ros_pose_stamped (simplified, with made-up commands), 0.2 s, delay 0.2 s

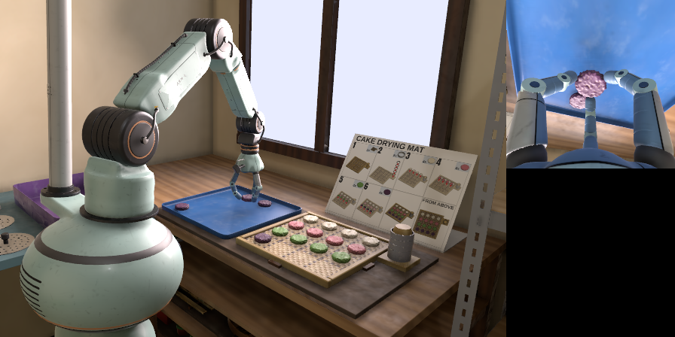R 520 162 870, 0 0 -100, 17 99 0, 46, tips 0 -31 146, 27 15 146, -27 15 146. Base. Camera -440 -858 1349, 67 70 -26, 73 -69 2
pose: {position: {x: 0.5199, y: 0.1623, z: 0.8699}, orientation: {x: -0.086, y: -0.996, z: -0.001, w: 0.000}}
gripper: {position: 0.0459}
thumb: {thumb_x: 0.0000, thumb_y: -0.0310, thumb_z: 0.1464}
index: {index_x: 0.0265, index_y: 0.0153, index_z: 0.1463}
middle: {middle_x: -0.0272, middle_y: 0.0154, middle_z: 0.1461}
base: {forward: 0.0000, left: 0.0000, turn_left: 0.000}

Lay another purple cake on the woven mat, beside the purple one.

pose: {position: {x: 0.5163, y: 0.1562, z: 0.8723}, orientation: {x: -0.086, y: -0.996, z: 0.000, w: 0.002}}
gripper: {position: 0.0309}
thumb: {thumb_x: 0.0000, thumb_y: -0.0225, thumb_z: 0.1437}
index: {index_x: 0.0154, index_y: 0.0090, index_z: 0.1421}
middle: {middle_x: -0.0159, middle_y: 0.0091, middle_z: 0.1426}
